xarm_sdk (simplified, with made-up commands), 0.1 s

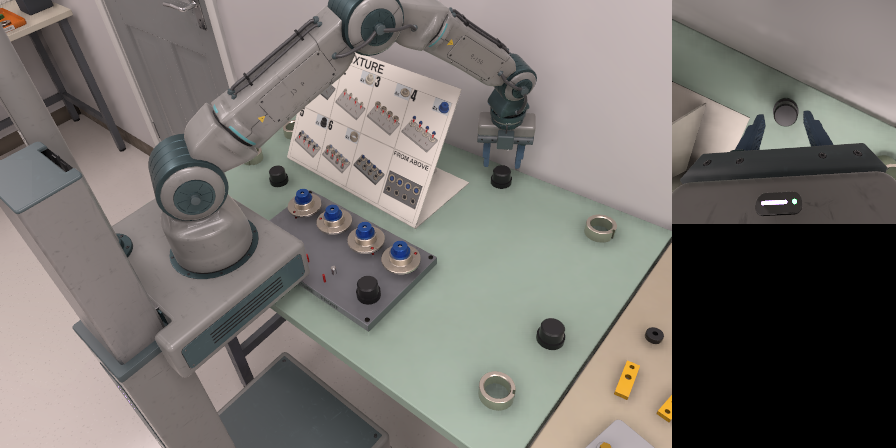R 656 -238 62, 12 8 -99, 50 -87 -1, 55. Base. Camera -251 -729 850, 47 56 -68, 68 -72 -12
arm.set_servo_cartesian([655.6, -238.2, 61.7, -179.5, -8.0, 30.0])
arm.set_gripper_position(425)
base.move(0.0, 0.0, 0.0)

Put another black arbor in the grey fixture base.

arm.set_servo_cartesian([655.3, -239.1, 58.2, -179.5, -8.1, 29.8])
base.move(0.1, 0.0, 0.0)
